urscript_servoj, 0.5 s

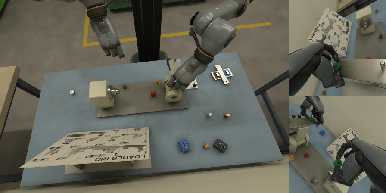R joints 34 74 -21 122 -113 75 -146, 494 -171 313, 0 -1 -100, 97 26 0, 8, tips 18 29 107, 25 61 108, 6 45 63, -14 43 56. L joints 47 43 -41 101 66 -68 -2, 616 66 234, 0 0 -100, -57 82 0, 14, tips 18 -26 106, 26 -69 108, 6 -44 71, -13 -41 64. Torso joints 685. Base. Camera 881 -76 752, -40 -1 -92, 10 99 -5
servoj([0.6001, 1.2894, -0.3628, 2.1337, -1.9774, 1.3164, -2.5532]) # right
rq_move(233) # right
set_thumb([0.018, 0.029, 0.107]) # right
set_index([0.025, 0.061, 0.108]) # right
set_middle([0.006, 0.045, 0.063]) # right
set_ring([-0.014, 0.043, 0.056]) # right
servoj([0.8196, 0.7459, -0.7137, 1.7588, 1.1483, -1.1811, -0.0430]) # left
rq_move(218) # left
set_thumb([0.018, -0.026, 0.106]) # left
set_index([0.026, -0.069, 0.108]) # left
set_middle([0.006, -0.044, 0.071]) # left
set_ring([-0.013, -0.041, 0.064]) # left
set_torso([0.685])
set_base([0.000, 0.000, 0.0000])

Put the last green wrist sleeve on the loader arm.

servoj([0.6463, 1.2462, -0.4004, 2.1280, -1.9937, 1.3361, -2.5540]) # right
rq_move(255) # right
set_thumb([0.018, 0.031, 0.106]) # right
set_index([0.025, 0.056, 0.106]) # right
set_ring([-0.013, 0.043, 0.056]) # right
servoj([0.8340, 0.7498, -0.7033, 1.7650, 1.1599, -1.1995, -0.0359]) # left
rq_move(206) # left
set_thumb([0.017, -0.022, 0.108]) # left
set_index([0.026, -0.070, 0.109]) # left
set_middle([0.006, -0.044, 0.075]) # left
set_ring([-0.013, -0.040, 0.067]) # left
set_base([0.000, 0.000, 0.0003])
